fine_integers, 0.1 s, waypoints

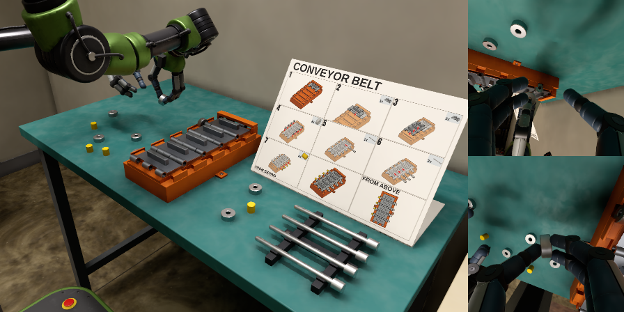R 493 -67 979, -6 26 -96, 26 -93 -26, 9, tips 0 -13 144, 12 13 146, -12 13 146. L 482 50 979, 24 -66 -71, 92 39 -5, 45, tips 0 32 145, 12 -31 146, -12 -30 146. Base. Camera -155 -908 1379, 65 58 -50, 66 -75 0
49343,-6672,97938,-28480,-3963,379,885,0,-1290,14445,1152,1344,14585,-1152,1266,14637,48237,5044,97868,13355,20504,-6094,4492,0,3154,14481,1151,-3086,14639,-1152,-3011,14599,0,0,0

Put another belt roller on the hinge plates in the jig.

48556,-14269,95834,-33314,-748,105,0,0,-198,13964,1151,379,14216,-1152,102,14167,47657,14570,94199,16786,23440,-3128,4508,0,3225,14581,1151,-3104,14632,-1152,-3103,14683,-65,40,1
